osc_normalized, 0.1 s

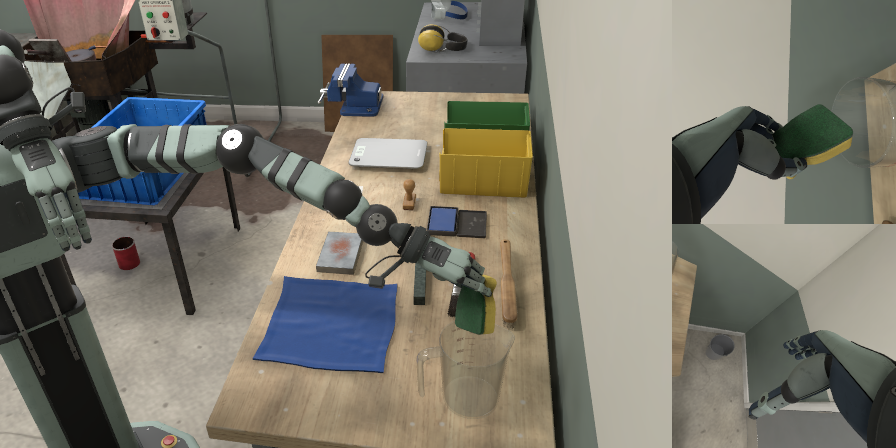R 455 92 492, 0 0 -100, 100 0 0, 81, tips 13 -10 103, 18 89 104, 3 90 105, -11 90 102. L 680 640 232, 25 62 -74, -94 -4 -35, 23, tips 13 -15 105, 13 -63 105, 5 -37 56, -8 -35 50. Camera 1294 11 980, -71 42 -57, 55 83 -7

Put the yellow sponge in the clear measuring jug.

[0.002, -0.001, -0.001, 0.000, 0.000, 0.000, -1.00, 0.000, 0.000, 0.000, 0.000, 0.000, 0.000, 0.000, 0.000, 0.000, 0.000, 0.000, 0.000, 0.025, -0.028, -0.076, 0.046, 0.020, 0.001, 0.83, 0.000, 0.000, 0.000, 0.000, 0.000, 0.000, 0.000, 0.000, 0.000, 0.000, 0.000, 0.000]
